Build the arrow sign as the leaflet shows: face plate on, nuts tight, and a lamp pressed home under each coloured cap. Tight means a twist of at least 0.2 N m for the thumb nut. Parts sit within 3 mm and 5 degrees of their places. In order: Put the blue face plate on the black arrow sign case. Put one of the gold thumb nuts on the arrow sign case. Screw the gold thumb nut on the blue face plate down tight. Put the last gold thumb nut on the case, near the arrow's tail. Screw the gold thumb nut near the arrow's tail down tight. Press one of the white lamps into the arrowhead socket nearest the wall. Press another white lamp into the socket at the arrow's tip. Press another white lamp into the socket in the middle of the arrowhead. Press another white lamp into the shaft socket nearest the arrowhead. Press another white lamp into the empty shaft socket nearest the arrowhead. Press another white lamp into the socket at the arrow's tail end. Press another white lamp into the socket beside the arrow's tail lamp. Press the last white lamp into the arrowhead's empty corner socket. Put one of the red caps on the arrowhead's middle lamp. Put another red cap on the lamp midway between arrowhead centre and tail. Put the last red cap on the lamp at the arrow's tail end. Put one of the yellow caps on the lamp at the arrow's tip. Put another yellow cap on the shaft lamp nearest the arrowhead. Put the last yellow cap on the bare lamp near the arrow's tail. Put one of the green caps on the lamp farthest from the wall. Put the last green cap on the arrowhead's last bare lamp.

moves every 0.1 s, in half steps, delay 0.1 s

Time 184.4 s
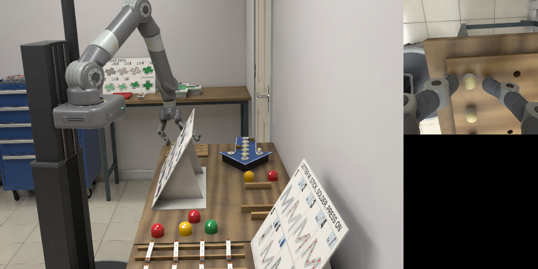C516 R458664797505600500599495489029t500473676i530622659m500525678r470625657e429506762

hold
R500504500t500499500
hold
Rt500504500i500502498m500497500
Rt500510500m500489500
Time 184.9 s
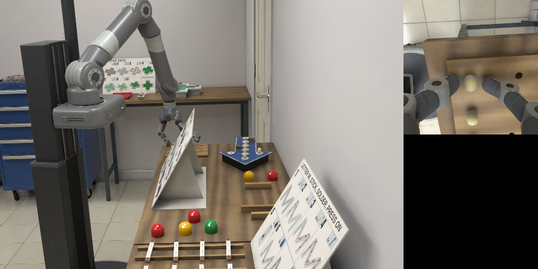C516 R458665797505600500599495489029t500473675i530622659m500525678r470625657e429507762

Rt500503499i500502498m500496499r500499501
Rt500508497i500499500m500489496r500495505
Rt500513495i500496503m500482492r500493506
Rt500515496i500493505m500481493r500493506
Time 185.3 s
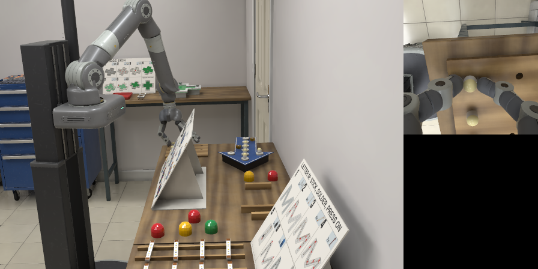C516 R458665797505600500599495489015t500479674i530619662m500517676r470623659e429507762

R499496498t500513496i500494504r500492506
R499478498i500497502r500492506
R506456499i500499500m500481493r500492506
R527438497m500481492r500492505
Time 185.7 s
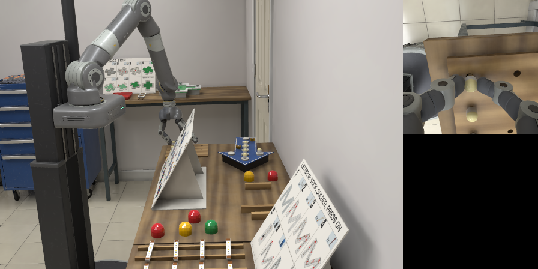C516 R458662797505600500599495489012t500481675i530606671m500517677r470613667e428505762

R553436497r500492505
R583454495
R603476492i500505497r500493504
R616492491
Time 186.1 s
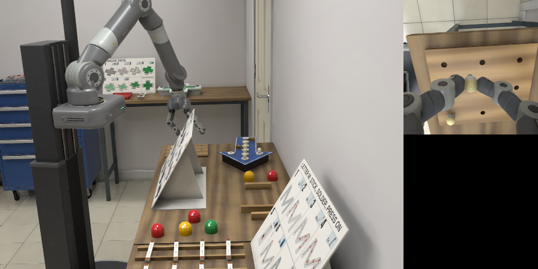C516 R472651796505600500599495489012t500481675i530603674m500516677r470604672e430500754

R621498491
R618500490r500497501
R618500490e557546482
R619500492r500497501e557552482
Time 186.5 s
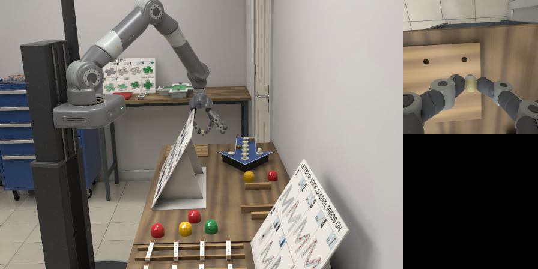C516 R495650794505600499599495489012t500481675i530607671m500516677r470599675e443508750

R621500491r500496501
R618500490
R616500491
R614500492
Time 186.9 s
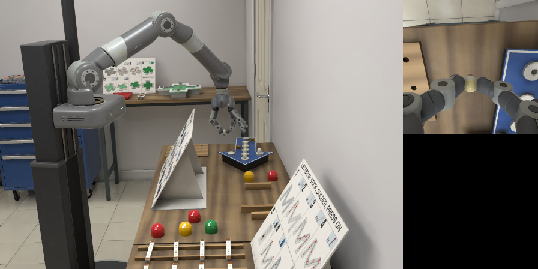C516 R521650792504600499599496489012t500481675i530608671m500516677r470595676e455521746

R605500491
R583498495
R558498497
R528498499
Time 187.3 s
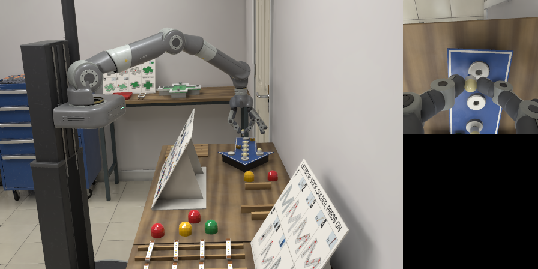C516 R545650790504600499599496489012t500481675i530608671m500516677r470594676e464538745

hold
hold
hold
R501510502
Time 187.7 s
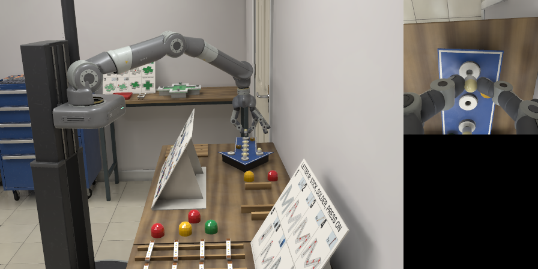C516 R547650790505600500599495489012t500481675i530608671m500516677r470594676e465542745

R500518504
R500520504
R501516502
R499518498
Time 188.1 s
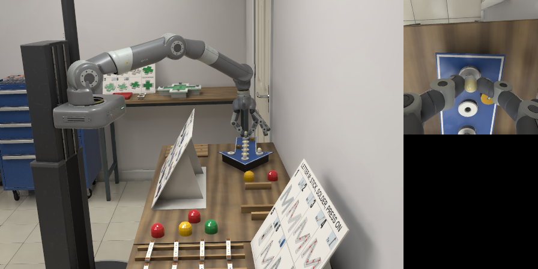C516 R547653791505600500599495489012t500481675i530608671m500516677r470594676e465544746

R498518501
hold
R498504501
hold
hold
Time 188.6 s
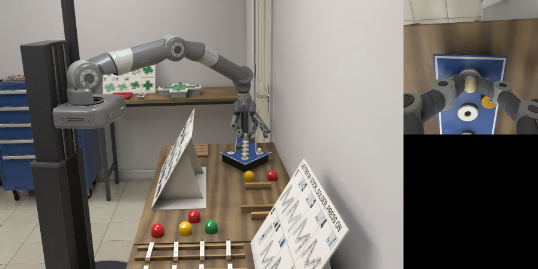C516 R547656791505600500599495489011t500482674i530608671m500515676r470594676e466546746

R499498503
R499494503
hold
hold
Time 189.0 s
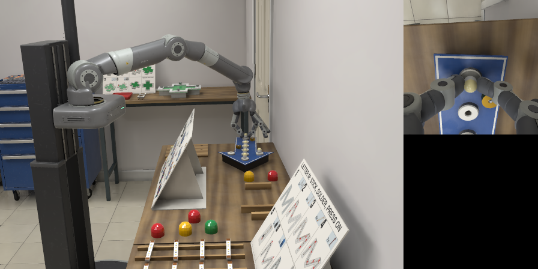C516 R547655791505600499599495489013t500480675i530608671m500516677r470594676e466545746

Rt500509497m500485494
Rt500503499m500495498
Rt500499500m500501500
R501496502500498500500t500498500m500502500
Rt500497500m500503500
R500494500t500496500m500504500
R497476499t500495500i500508494m500505500r500514493
R492456497i500507495m500505501r500517491
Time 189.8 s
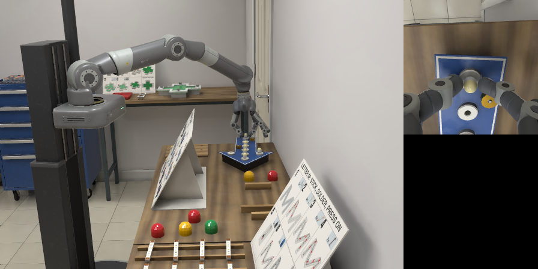C516 R547655791505600500599495490019t500477675i530608671m500520677r470594676e466545746

R463454494t500497500i500513490r500521488
R431462493r500515490
R407476492i500506495r500512491
R395490489t500499500i500505495m500501500r500508493
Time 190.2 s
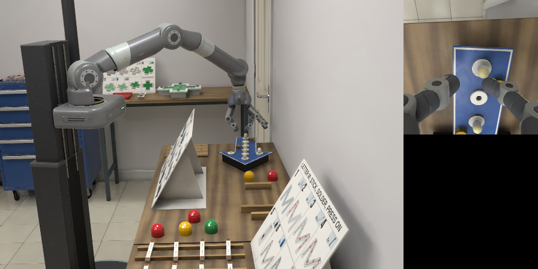C516 R542647790505600500599495489028t500474675i530617664m500524678r470614666e461530744

R385498486i500504496r500506495
R381500486
R377500488
R379500487i500501499
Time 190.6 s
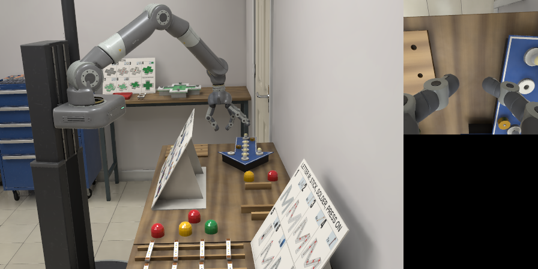C516 R515645788506600500599494489029t500473675i530623658m500525678r470625657e450511743

R381500486
R381502486
R381502486
R379500487499502503500
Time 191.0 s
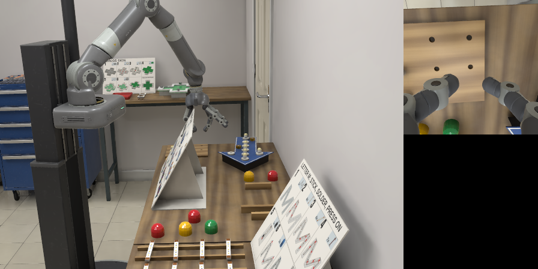C516 R492645785506600500599494489030t500473675i530624657m500525678r470625657e438499744

R385510487
R397526488
R425538493
R462544497
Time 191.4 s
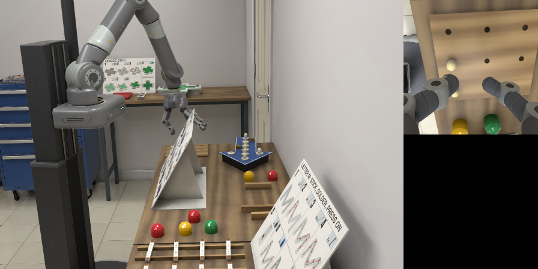C516 R463647782506600500599494489030t500473675i530624657m500525678r470625657e426492746

R486534497
R497514499
hold
R500500500
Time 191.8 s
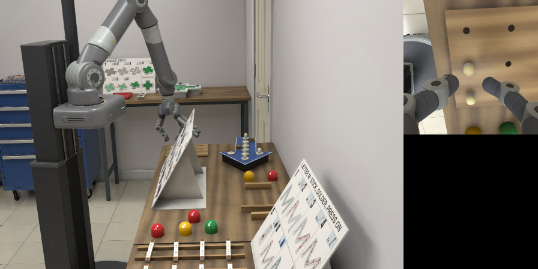C516 R458654782505600499599495489030t500473675i530624657m500525678r470625657e427495751

hold
R502510499
R500522500
R500534500
